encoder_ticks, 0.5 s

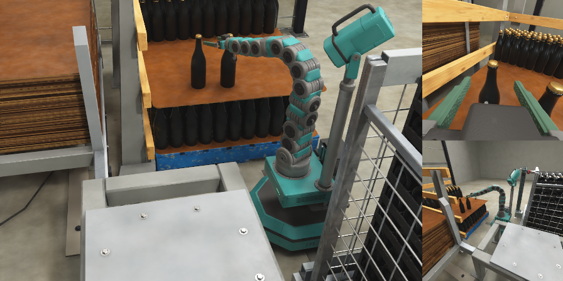R joints 65 -1 1 29 2 -3 -3, 319 -579 780, 41 -88 -25, -90 -43 0, 80. Torso joints 105. Camera 804 1514 1762, -18 -78 -60, -98 21 2
2786,2039,2055,2376,2073,2016,2008,80,105

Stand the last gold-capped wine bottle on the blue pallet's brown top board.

2784,2039,2053,2376,2075,2015,2010,80,105
